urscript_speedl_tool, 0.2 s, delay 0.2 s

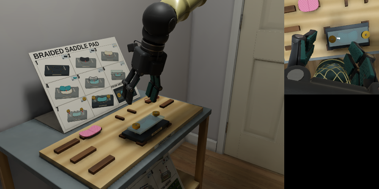R -9 291 714, -23 96 14, 87 13 48, 70. Camera 460, 0 37 93, 100 0 0

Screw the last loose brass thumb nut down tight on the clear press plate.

speedl(in_tool([-0.001, -0.002, -0.018, 0.05, 0.08, -0.13]), a=5)
rq_move(95)
